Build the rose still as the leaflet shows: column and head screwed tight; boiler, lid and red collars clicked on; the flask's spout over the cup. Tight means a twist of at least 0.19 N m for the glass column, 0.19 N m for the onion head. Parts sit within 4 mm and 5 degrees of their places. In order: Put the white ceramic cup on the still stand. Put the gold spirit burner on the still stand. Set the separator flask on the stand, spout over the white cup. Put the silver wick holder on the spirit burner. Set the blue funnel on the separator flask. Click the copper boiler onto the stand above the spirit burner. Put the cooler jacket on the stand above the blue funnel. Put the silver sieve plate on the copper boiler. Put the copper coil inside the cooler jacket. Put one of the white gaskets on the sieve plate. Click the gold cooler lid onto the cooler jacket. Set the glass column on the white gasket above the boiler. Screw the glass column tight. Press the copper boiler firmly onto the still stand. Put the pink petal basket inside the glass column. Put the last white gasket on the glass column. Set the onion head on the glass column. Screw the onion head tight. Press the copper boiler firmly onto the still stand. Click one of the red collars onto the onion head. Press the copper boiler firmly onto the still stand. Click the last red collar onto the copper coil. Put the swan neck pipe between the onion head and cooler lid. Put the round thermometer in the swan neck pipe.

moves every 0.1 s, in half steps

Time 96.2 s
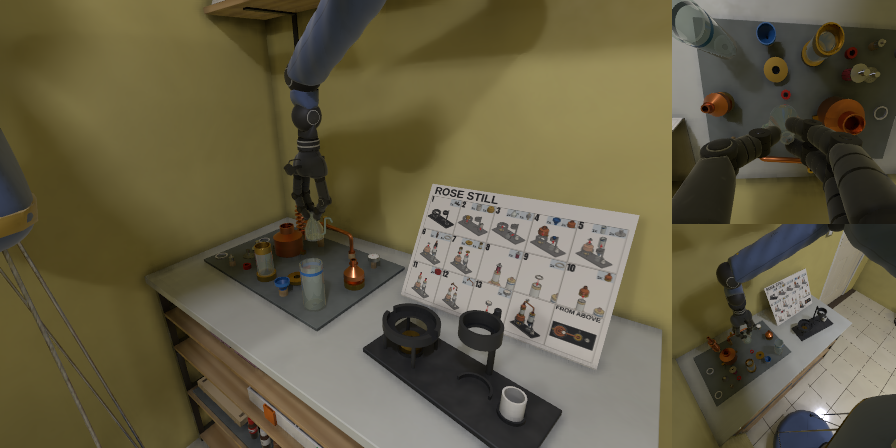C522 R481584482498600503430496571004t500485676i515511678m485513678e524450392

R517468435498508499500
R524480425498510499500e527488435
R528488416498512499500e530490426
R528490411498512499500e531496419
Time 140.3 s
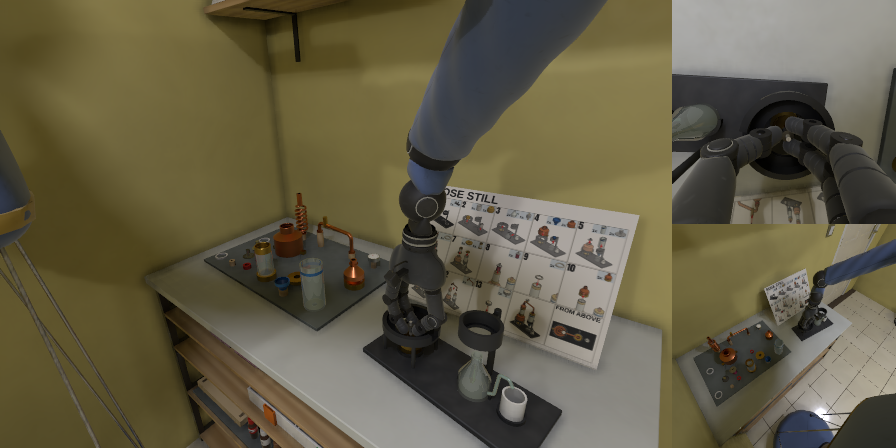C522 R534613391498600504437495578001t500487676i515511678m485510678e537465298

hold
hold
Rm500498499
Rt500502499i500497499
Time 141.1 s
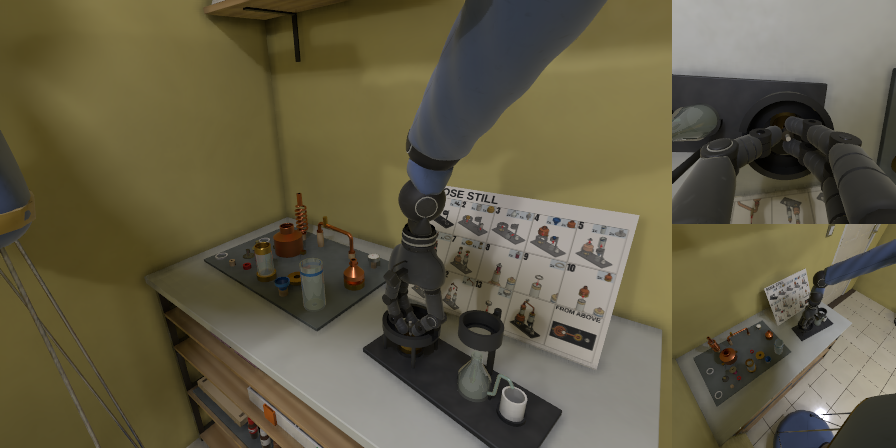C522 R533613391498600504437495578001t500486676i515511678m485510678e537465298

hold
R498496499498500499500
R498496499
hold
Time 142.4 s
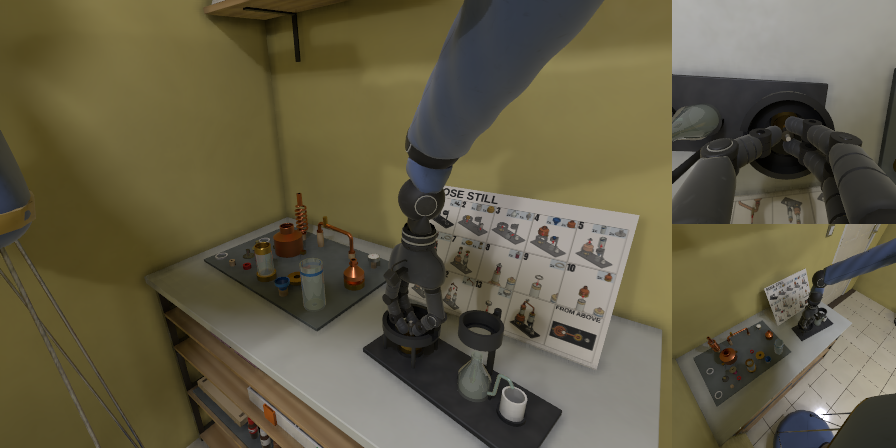C522 R534612391498600503437497578002t500486676i515511678m485510678e537465299

hold
hold
Ri500499500m500499500
Ri500500499m500501500
Rt500501500i500501500m500502500
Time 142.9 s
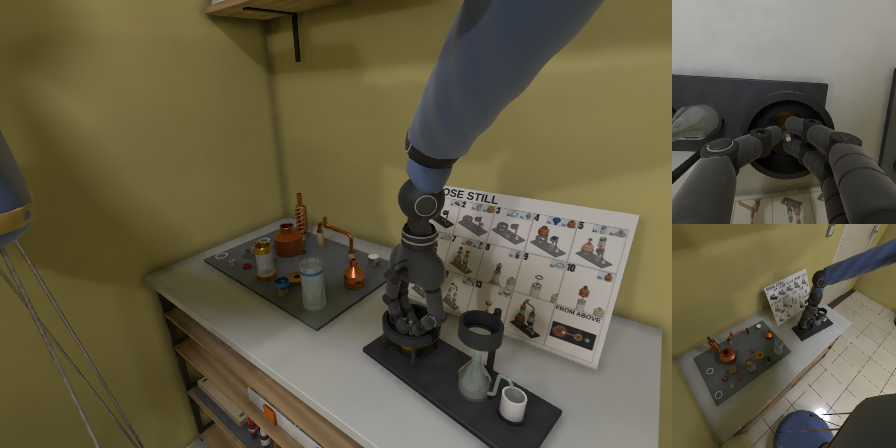C522 R534612391498600503437497578002t500486676i515511678m485510678e537465299

Rt500500501i500501500m500502500
Ri500501500m500502500
hold
hold
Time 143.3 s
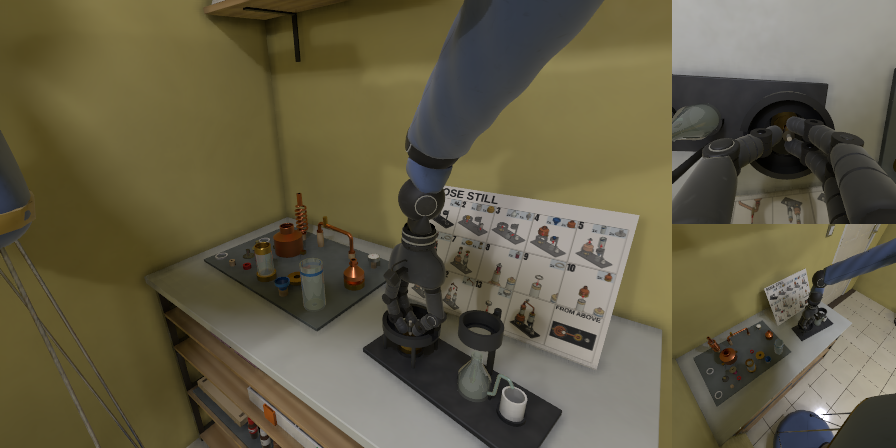C522 R534612391498600503437497578003t500487677i515513678m485512678e537465299

Rt500499500
hold
hold
Rt500505500i500495500m500495500
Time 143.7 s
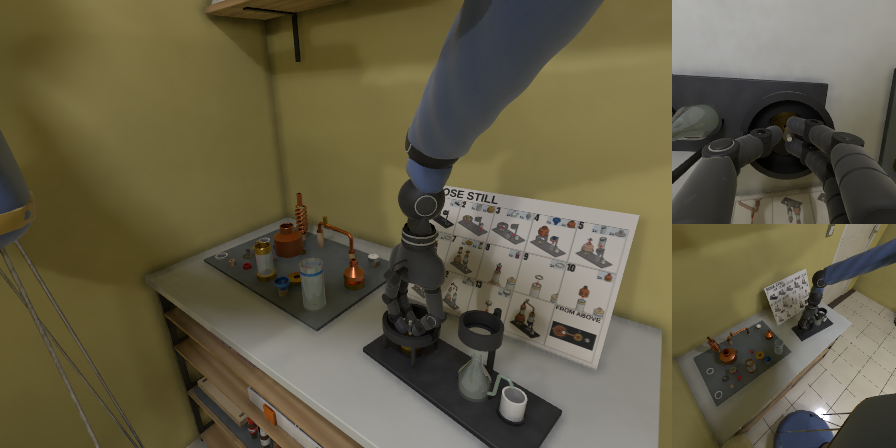C522 R534612391498600503437497578004t500486677i515513678m485513678e537465299

hold
Rt500501500i500494500m500494500
Rt500503498i500498498m500498498
Ri500498498m500498498
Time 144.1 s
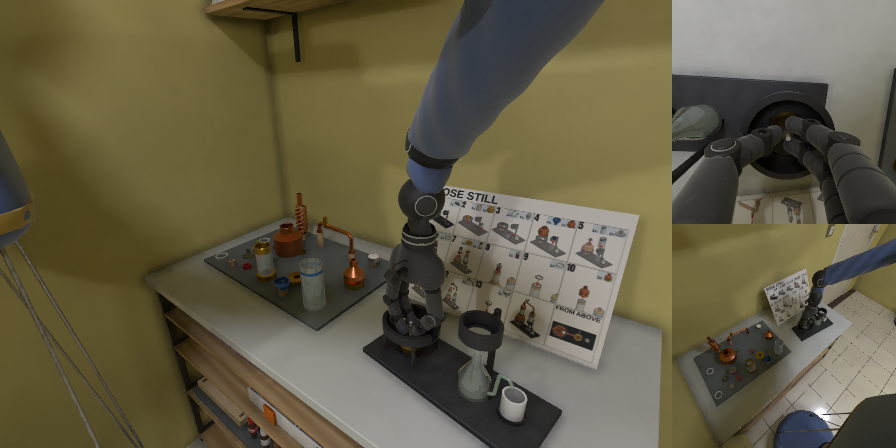C522 R534612391498600503437497578001t500487678i515511679m485510679e537465299

hold
R498496499499500497500
R498494499497500496500
R497494501496500496500
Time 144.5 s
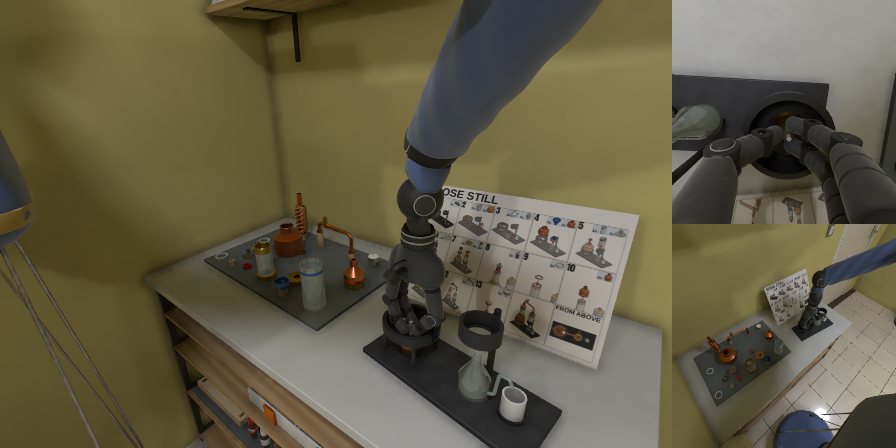C522 R534612390499600502437498578001t500487677i515512678m485511678e537465300

R499494502
R499496502496498498500
R498496499
R496496498498500499500
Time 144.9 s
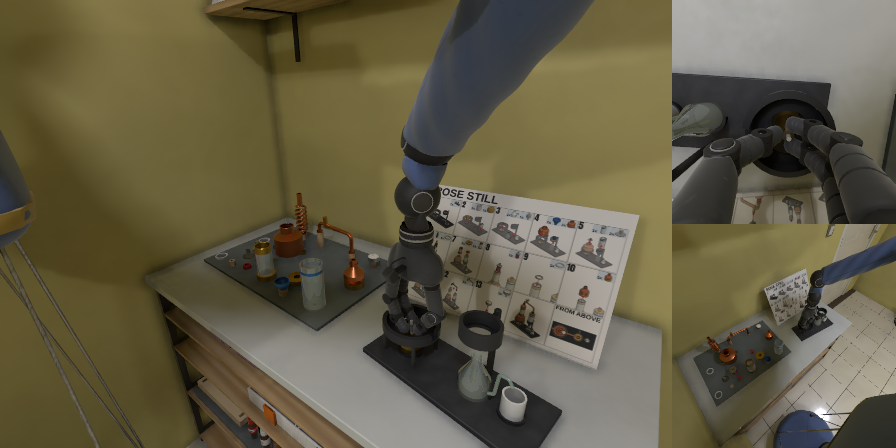C522 R534612390501600500436501577001t500487677i515512678m485511678e538465302

hold
hold
hold
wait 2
R497498501502500501500
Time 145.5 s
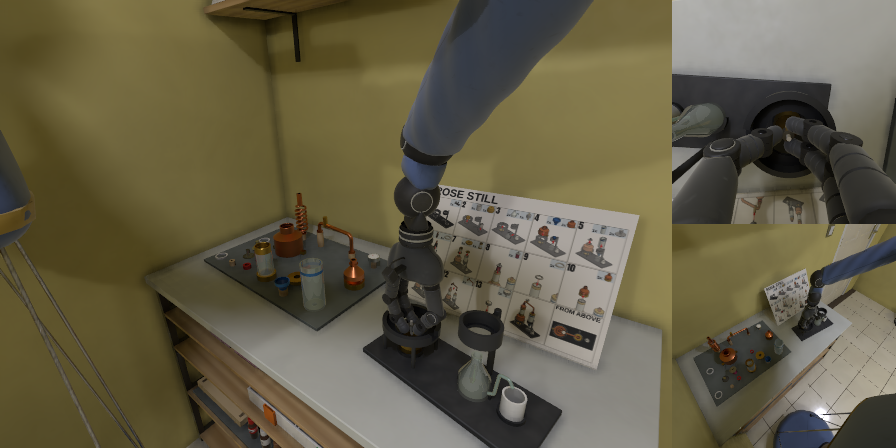C522 R534612390501600499437501577001t500487677i515512678m485511678e538465302

hold
R497498501502500501500
hold
hold
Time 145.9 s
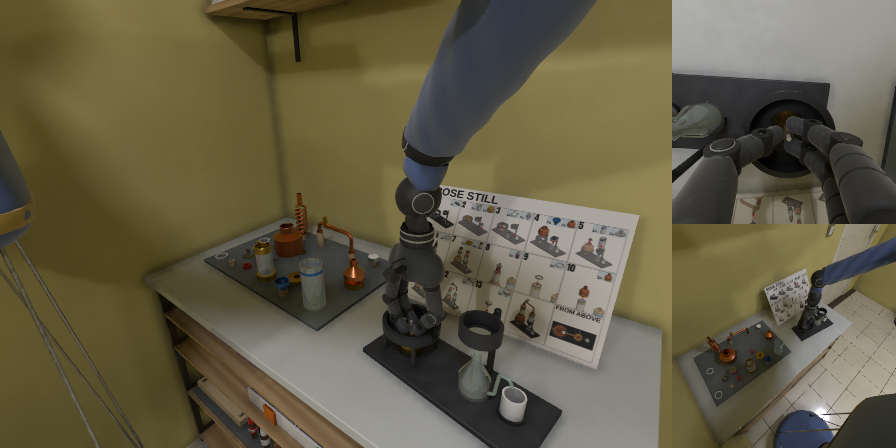C522 R534612391500600501437500577001t500487677i515512678m485511678e537465301

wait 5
R496498498
hold
hold
R497496501
hold
hold
hold
hold
Rm500498499
Rt500501499i500499499m500499499
Rt500499500i500501500m500501500
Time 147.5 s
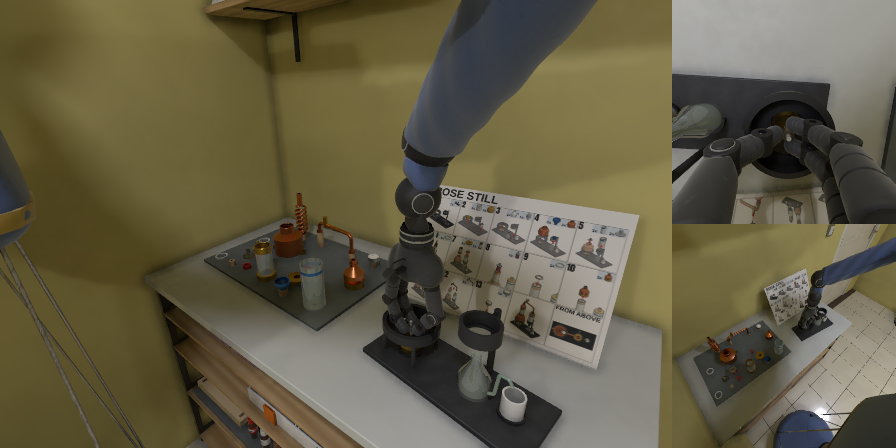C522 R534612390500600501437500577002t500487677i515512678m485511678e537465301

hold
Rt500499500m500501500
hold
hold
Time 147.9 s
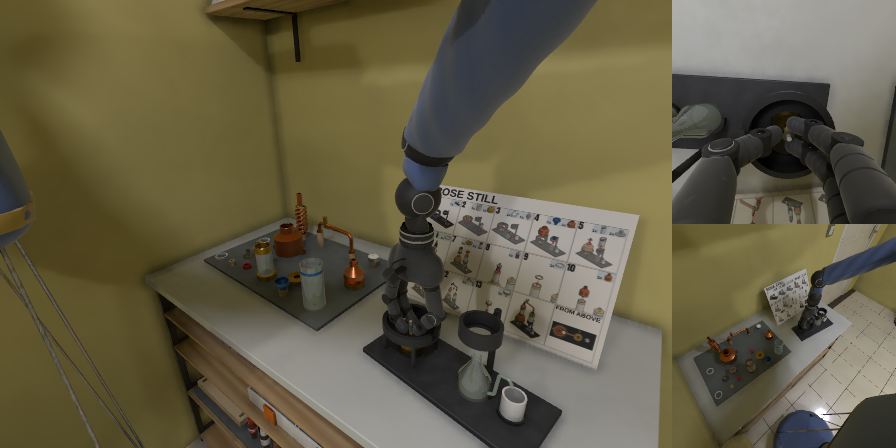C522 R534612391500600501437500577004t500486677i515512678m485512678e537465301

hold
Rt500498500i500502500m500502500
Rt500497500m500503500
hold
Rt500497500i500502500
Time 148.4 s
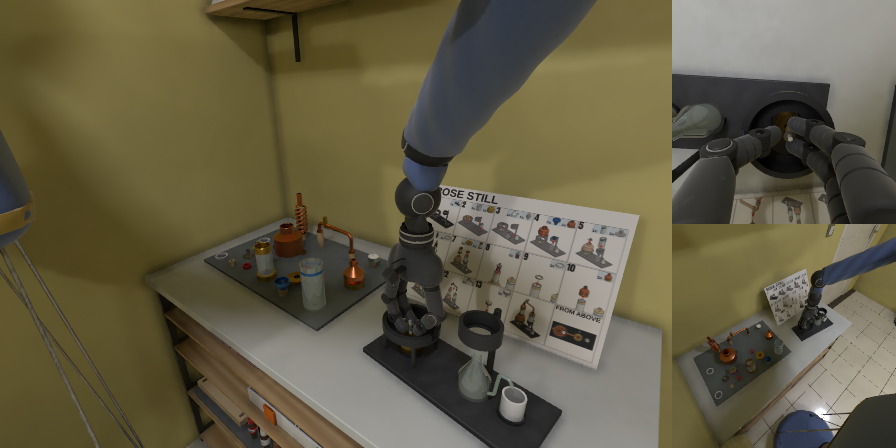C522 R534612391500600501437500577006t500485676i515514678m485514678e537465301

hold
Ri500501499
hold
hold
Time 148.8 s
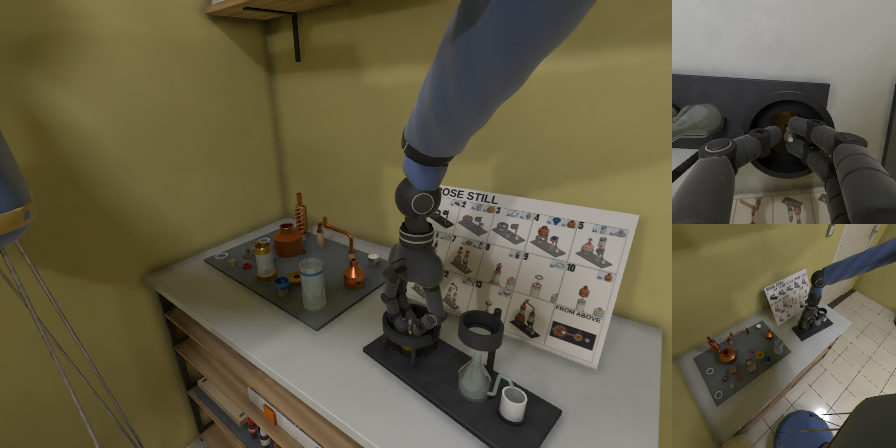C522 R534612391500600501437500577007t500485676i515515677m485514678e537465301

Rt500501500i500498500m500499500
hold
hold
hold
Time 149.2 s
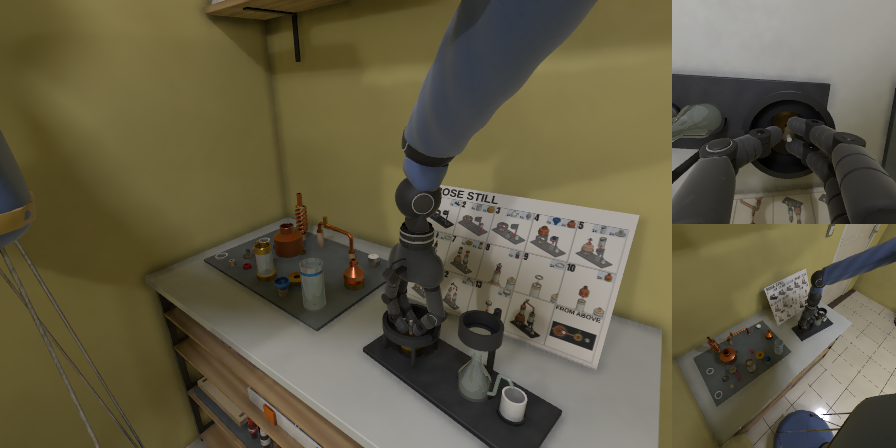C522 R534612390500600501437500577005t500486676i515513677m485513678e537465301

Ri500499500m500499500
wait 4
Rt500501500
hold
Ri500499500
Rm500499500
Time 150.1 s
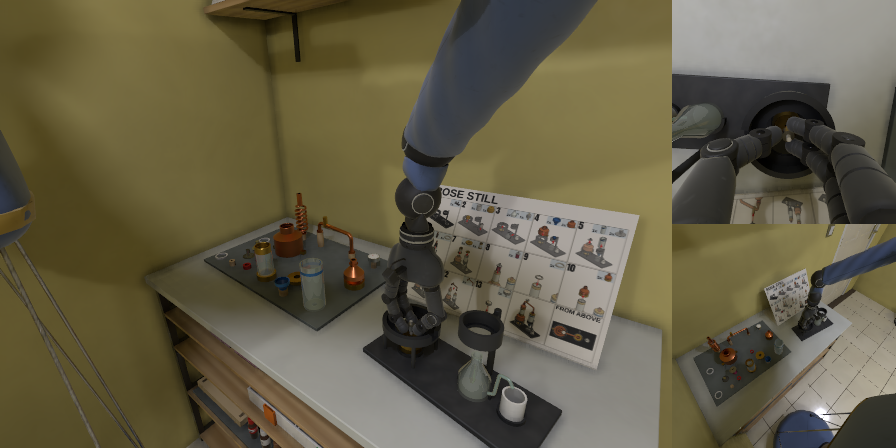C522 R534612390500600501437500577004t500486676i515513678m485513678e537465301

hold
hold
hold
Rt500499500i500501500m500500499
Rm500501500
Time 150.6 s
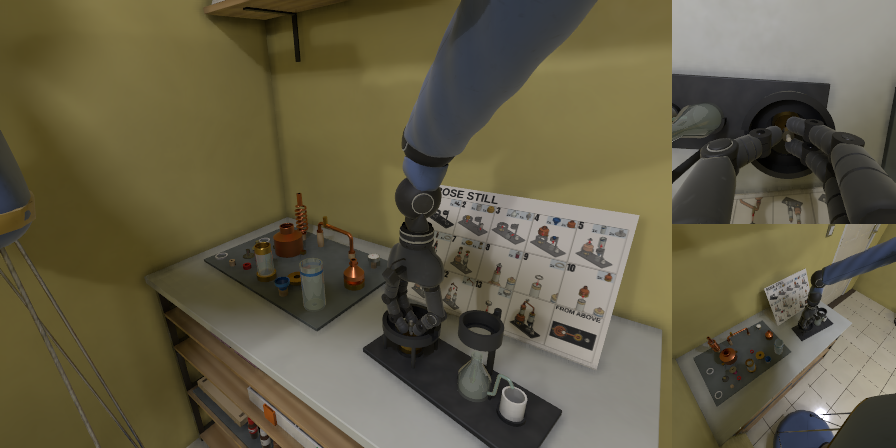C522 R534612390500600501437500577004t500486676i515512678m485513678e537465301

Rt500498500i500502500
Rt500498501m500502501
hold
hold
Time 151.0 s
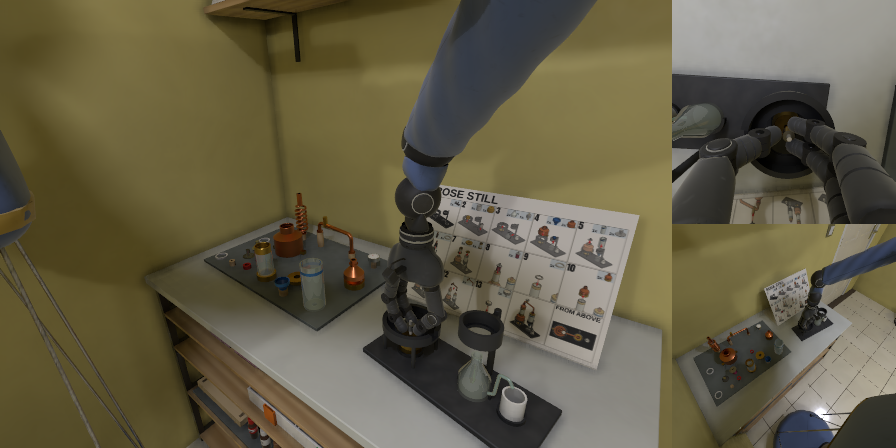C522 R534612391500600501437500577006t500485676i515514678m485514678e537465301

Rt500498501
Ri500500501
hold
hold
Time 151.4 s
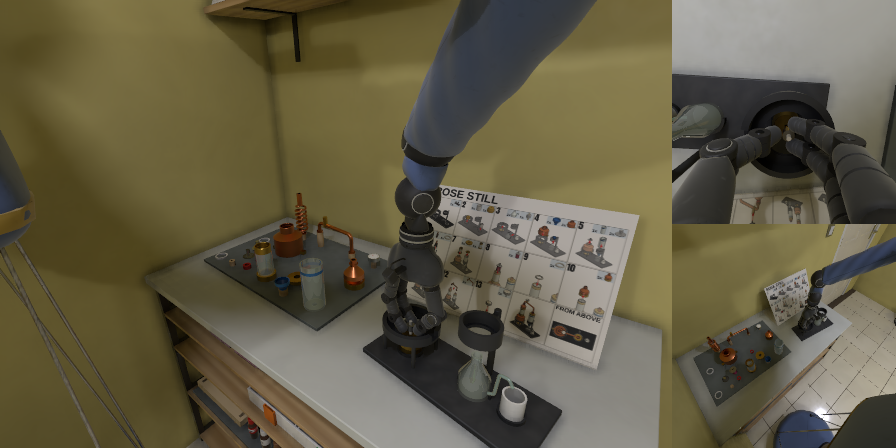C522 R534612391500600501437500577006t500485676i515514678m485514678e537465301

Rt500497501
hold
hold
R496498498497500496500m500502500
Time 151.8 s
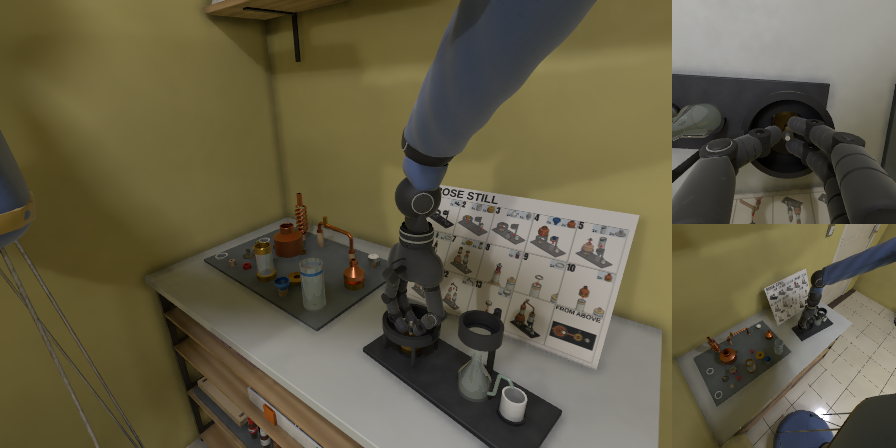C522 R534612391500600500437500578006t500485676i515514679m485514678e537465301

R496498498494500495500i500500499
R497498501492500494500
R497498501494500495500
R498498499496500496500t500497501
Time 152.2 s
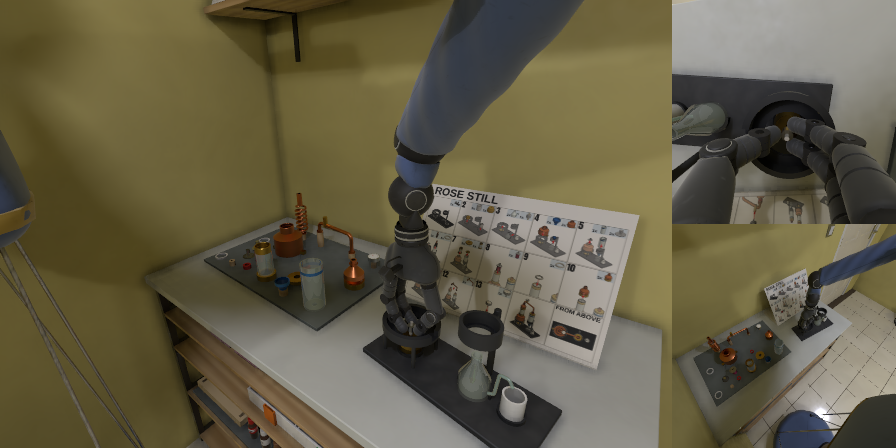C522 R534612390504600496437505577007t500485676i515514678m485514678e538465305

hold
hold
Ri500501501
Rm500501501
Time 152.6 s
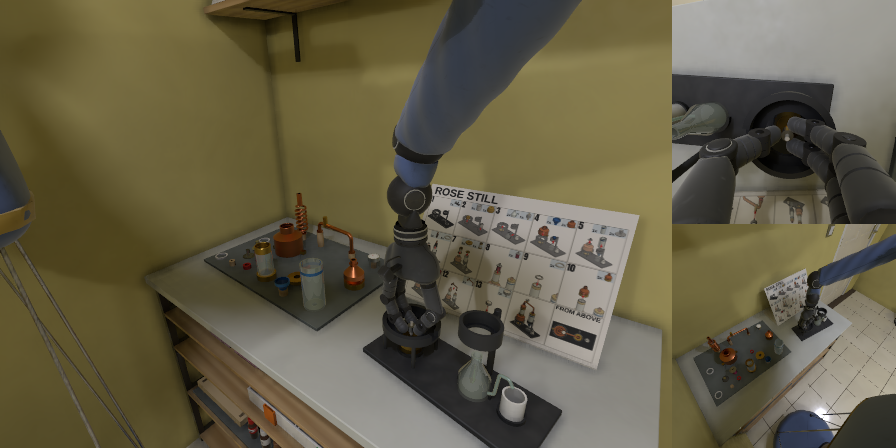C522 R534612390505600496437506577007t500485676i515514678m485514678e538465306

Rt500496502
hold
hold
hold
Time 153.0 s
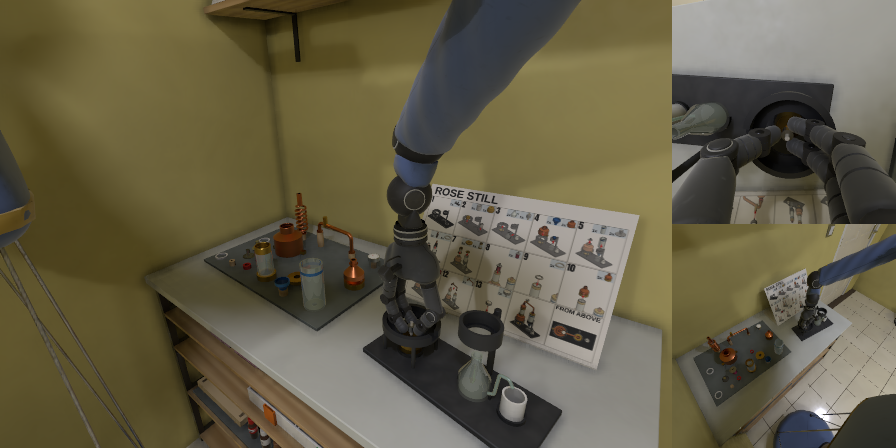C522 R534612390505600495437506577007t500485677i515514678m485514678e538465306

R497496501t500494501i500502500m500502500
Ri500503500m500503500
R497496501t500494501
R498496499t500494501
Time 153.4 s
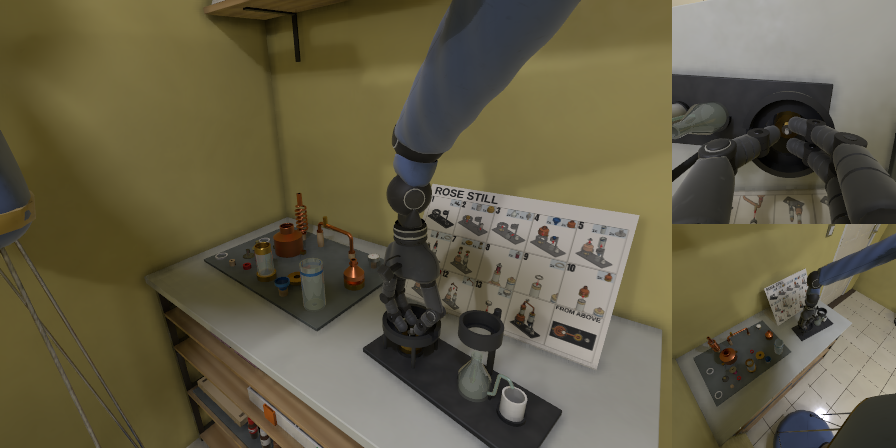C522 R534612391505600495437506577009t500483677i515515678m485515678e538465306

Ri500503501m500503501
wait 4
Rt500494502
hold
hold
R498492499m500502501
R498486499t500493502m500503501
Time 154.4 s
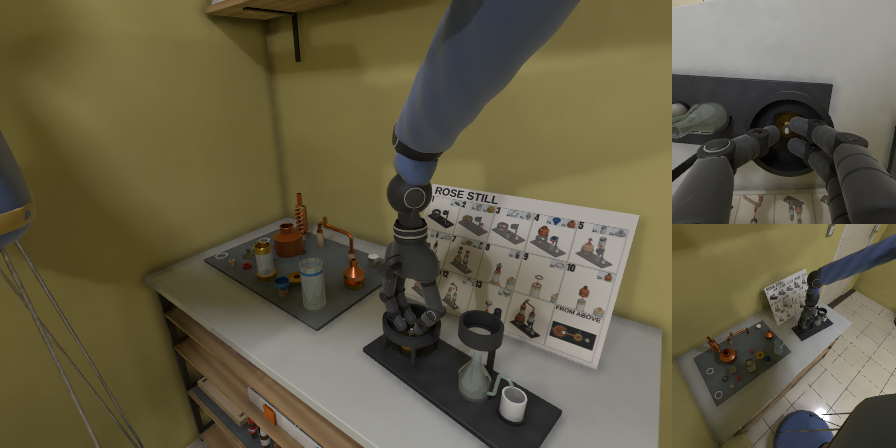C522 R534611391504600496437506577012t500482676i515517678m485517679e538465306

R498476499m500501500
R494466499t500493502i500501500m500501500
R485456504500502500500
R473452509502504501500t500500499i500503499m500503499e499482497
